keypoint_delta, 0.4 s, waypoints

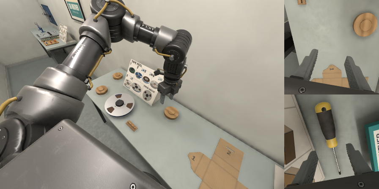R 734 673 -135, 0 100 1, -71 1 -71, 55. L 133 413 361, 2 100 -2, 86 0 50, 52. Base. Head 30 46. Camera 749, 0 72 69, 100 0 0

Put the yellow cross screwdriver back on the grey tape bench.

R469428493508501512487500490 L501500500499500500499499500 B500500501
